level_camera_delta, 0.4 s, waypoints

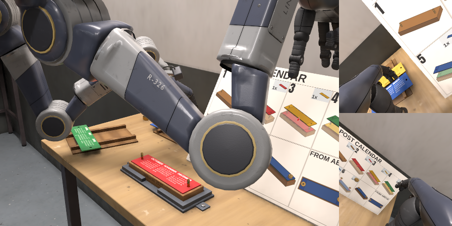R 238 118 567, 0 100 0, 77 0 63, 96, tips 15 -12 123, 24 105 124, 6 106 125, -10 40 66, -22 39 60. L 28 357 953, -3 100 1, -78 -1 -63, 70, tips 15 -4 125, 24 -89 125, 6 -89 126, -10 -41 66, -21 -39 59. Base. Camera 441, 0 33 94, 100 1 0

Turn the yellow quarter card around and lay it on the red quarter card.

R501500500t500500500i500500500m500500500r500500500l501500500 L533501590503501505501t500500500i500500500m500500500r500500500l501500501 B500500500
